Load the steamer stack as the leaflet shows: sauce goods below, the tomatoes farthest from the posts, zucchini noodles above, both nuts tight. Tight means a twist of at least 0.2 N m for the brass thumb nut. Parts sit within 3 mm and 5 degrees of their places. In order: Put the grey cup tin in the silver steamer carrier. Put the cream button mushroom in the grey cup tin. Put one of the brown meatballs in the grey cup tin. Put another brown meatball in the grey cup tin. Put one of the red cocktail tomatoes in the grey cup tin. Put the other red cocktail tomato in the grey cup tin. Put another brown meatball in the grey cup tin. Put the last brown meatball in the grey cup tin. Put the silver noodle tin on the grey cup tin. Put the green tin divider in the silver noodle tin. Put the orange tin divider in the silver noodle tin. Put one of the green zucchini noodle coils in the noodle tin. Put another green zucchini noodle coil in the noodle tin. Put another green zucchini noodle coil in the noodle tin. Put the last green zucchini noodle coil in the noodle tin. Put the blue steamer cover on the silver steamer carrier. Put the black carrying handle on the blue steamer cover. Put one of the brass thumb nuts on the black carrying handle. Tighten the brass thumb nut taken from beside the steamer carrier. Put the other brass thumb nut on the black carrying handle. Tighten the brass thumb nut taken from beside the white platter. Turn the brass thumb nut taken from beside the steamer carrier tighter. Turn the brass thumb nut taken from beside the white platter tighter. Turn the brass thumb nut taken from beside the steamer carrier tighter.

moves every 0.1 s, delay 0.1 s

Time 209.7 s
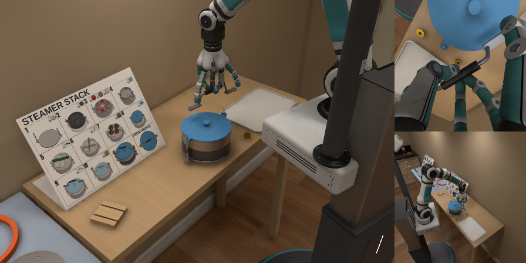C537 R510683546501600501436500577011t500486647i589471645m508511646r492511645l411471645e577556502

R492504464499489500500r503488494
R493504471499492500500r502488494
R494504477499494500500
R497505483t500516491m498487494r501489495
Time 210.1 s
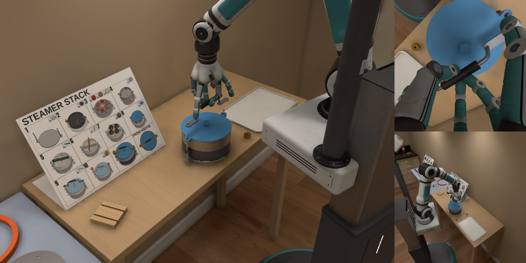C537 R506685531501600500425500566011t500486647i589471645m508511646r493511645l411471645e576556499

R499505490t500513493m500489496r499491497
R500502496
R501500499500500501500t500514492m500489495
Rt500515492
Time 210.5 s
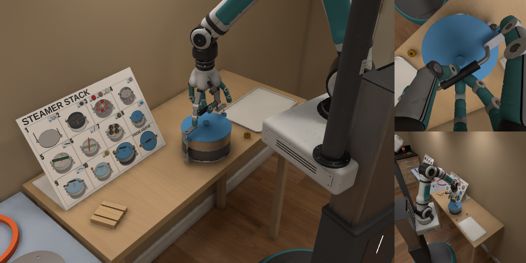C537 R505687527501600500424501565012t500485647i589471645m508511647r492511646l411471645e575556498

hold
R501498500499500500500
R501500501496501499500
R501501502494501499500
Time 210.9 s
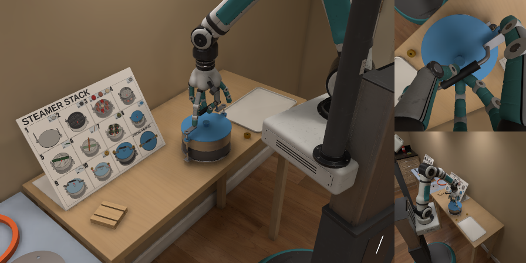C537 R505687527500600499424501565012t500485647i589471645m508511647r492511646l411471645e574557499

R501502502
R501503500498500500500
R501503499
R501502500
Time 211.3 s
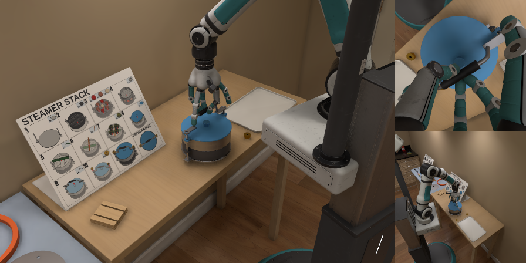C537 R505689527501600493425506565012t500485647i589471645m508511647r492511646l411471645e573557500

R502502500
R502502500
R501503500
R501504500
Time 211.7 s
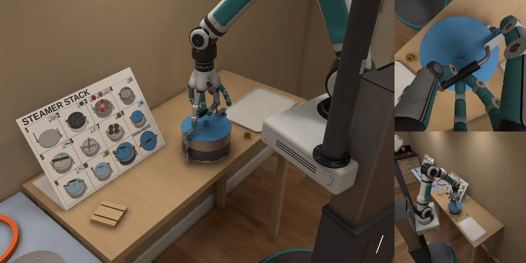C537 R505690527501600493425505565012t500485647i589471645m508511647r492511646l411471645e572558501

R502505499
R502506499t500516491m501489496r499491497
R502505500
R501503500
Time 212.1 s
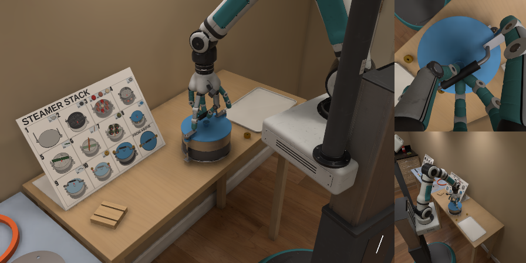C537 R505693527501600493425506565012t500485647i589471645m508511647r492511646l411471645e570559502

R501501500
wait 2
Rt500512493m499493496r500494497
Rt500504498m500497499r500498499
R502498499t500499500m501500500r499500500
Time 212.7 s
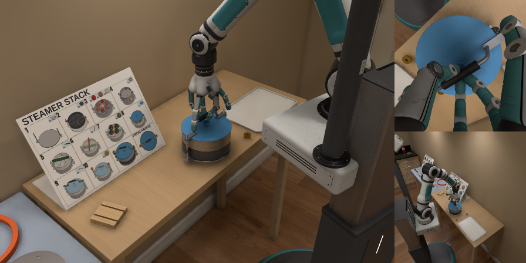C537 R505694527501600493425505565013t500485647i589471645m508512647r492512646l411471645e570559502

R502497499m501500500r499500500
R502493500t500499500m501501500r499501500
R501490500m501501500r499501500
R501492500t500498499m502502500r498503500
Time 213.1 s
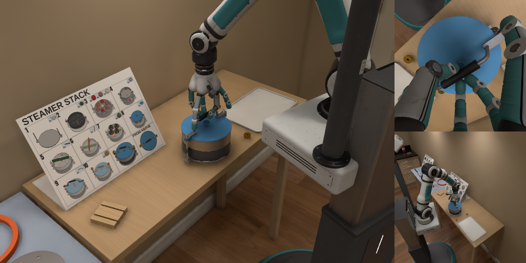C537 R505691527501600493425505565016t500483648i589471645m509513647r491513647l411471645e571558501

Rt500494499i508498496m504505500r496505500l492497496
Rt500492499i513496492m506507499r494507500l485495491
Rt500492500i513496492m506508500r494507500l482494489
Ri513496492m504506500l486496490
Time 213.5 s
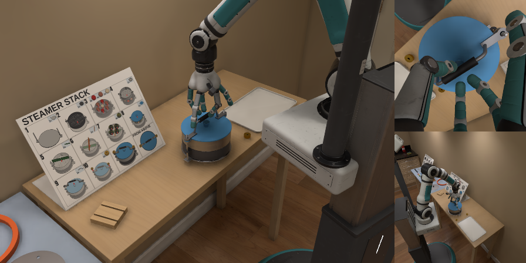C537 R505691527501600493425505565031t500476647i599468639m514519647r486519646l399467638e572558501

Ri509497494l490497492
Rt500498500i508497494
Rt500490503i500500499m506508503r494508503l499500499
Rt500471506i492503506m518524506r483524506l507502505
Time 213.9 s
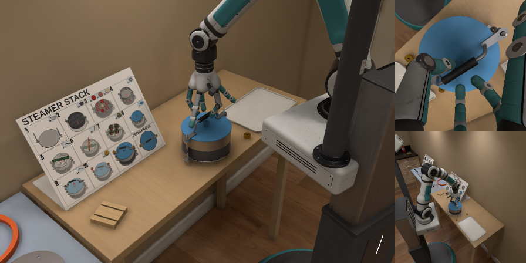C537 R505691527501600493425505565041t500471647i608465633m516523647r483523647l393465634e572558501

Rt500449503i482506511m529540503r471540503l515505510
Rt500449497i480507512m531543497r469543497l519506510
Rt500465494i484505508m522531494r477531494
Rt500483495
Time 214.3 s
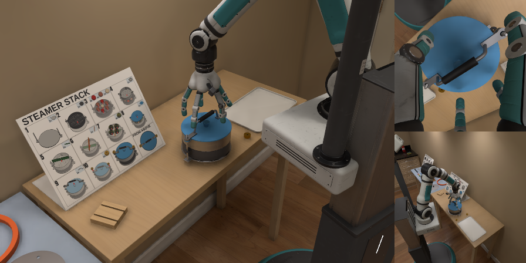C537 R505691527501600493425505565150t500416649i589471645m548567650r452567649l413472647e571558501

hold
hold
R503490500501498500500t500505500i498501500m500499499r501499500l502500500
R505481501501496500500t500511500i495502500m497496499r503496500l505502500
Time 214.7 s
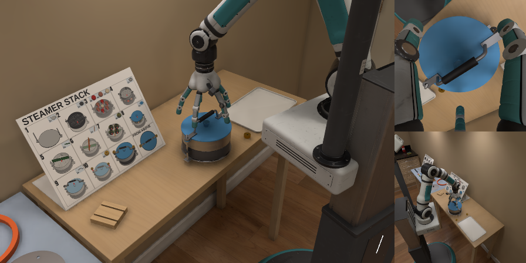C537 R505690527502600494424505565158t500411647i585472646m552572647r447572647l415472647e573557500

R510477503500494500500t500512500i492503500m496493500r505493500l508503500
R515477505500492500500t500510499i490503500m495492500r506492500l509503500
R521480507501490500500t500507500i490503500m494492500r506492500l510503500
R527485509501488500500t500505500i490503500m494491500r506492500l510503500
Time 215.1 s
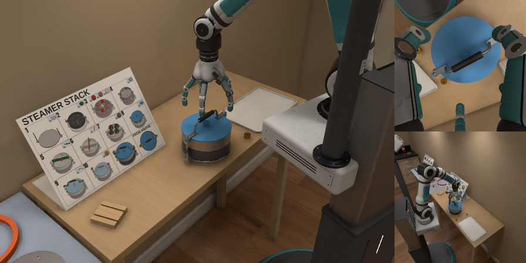C537 R511680530502600495417504555138t500425647i574476647m546563647r454563647l426476647e582554497

R533490512501486500500t500504500i490503500m494492500r506491500l511503500
R537493514501485500500t500504500i489503500m494491500r506491500l511503500
R538498513501484500500t500505500i489503500m493491500r506491500l511504500
R536502512501484500500t500507500i489504500m493491500r507491500l511504500
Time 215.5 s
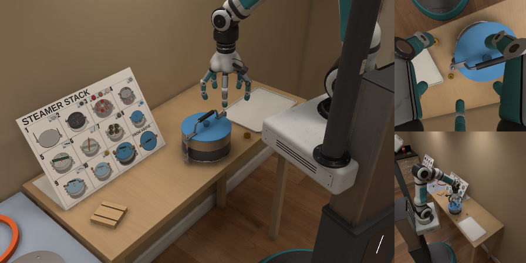C537 R526677535502600496406503535118t500430647i562480647m539553647r461553647l438480647e592552494

R532507511501486500500t500508500i489504500m493491500r507491500l511504500
R528511511501487500500t500508500i489504500m494491500r507491500l511504500
R524517509501487500500t500508500i489504500m493491500r507491500l511504500
R521521507501487501500t500508500i489504500m493491500r507491500l511504500
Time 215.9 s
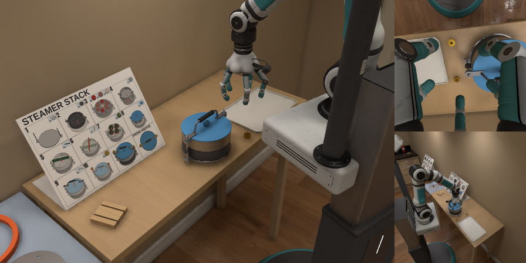C537 R538683540502600498401502514094t500440647i549484647m531543647r469542647l451484647e595551493

R516526505501487501500t500509500i488504500m493490500r507491500l512503500
R511531504501486500500t500510500i488503500m493490500r507490500l512503500
R507536502501485500500t500510500i488503500m493490500r507490500l512504500
R503540501501485501500t500511500i489503500m493490500r507490500l511504500
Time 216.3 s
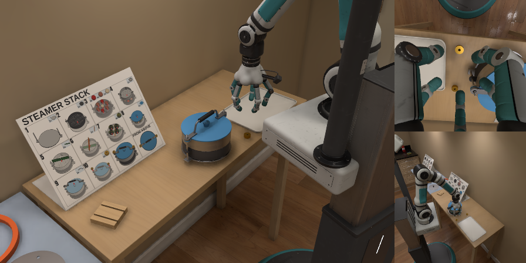C537 R543696542501600499400501492068t500451647i536488647m523531647r477531647l464488647e588553500

R502542500501485501500t500511500i495502500m496495500r504495500l505502500
R502540500501486501500t500511500i495502500m496495500r504495500l505501500
R501534500500489501500t500511500
R501527500500493501500t500502499i497501499m498497499r502497499l504501499
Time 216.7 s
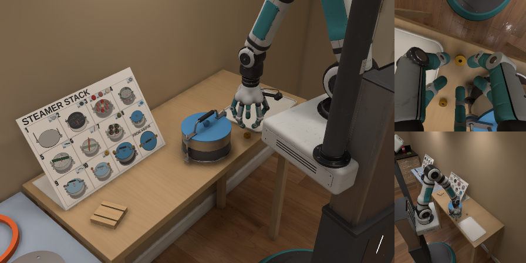C537 R543714542501600499404500472048t500465647i529491647m518525647r482525647l471490647e575559512

R502520499t500507498i490503496m493491496r507491496l510504496
R502513499t500503500i499500500m500499500r500499500l500501500
R502506500t500503499i497501499m498497499r502497499l503501499
Rt500507498i493502497m496494497r504494497l507502497
